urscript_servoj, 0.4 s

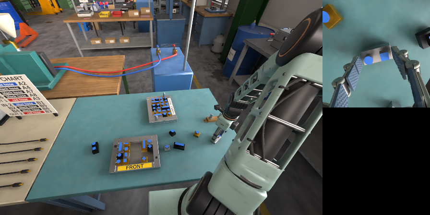R joints 45 34 12 119 -15 28 -56, 373 -233 45, -1 1 -100, 56 -83 -1, 63. Torso joints 415. Base. Camera 0 129 702, 69 -6 -72, -8 -100 0
servoj([0.7811, 0.5965, 0.2160, 2.0838, -0.2545, 0.4953, -0.9732])
rq_move(138)
set_torso([0.415])
set_base([0.000, 0.000, 0.0000])

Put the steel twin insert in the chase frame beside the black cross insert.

rq_move(184)
set_base([0.000, 0.000, -0.0001])
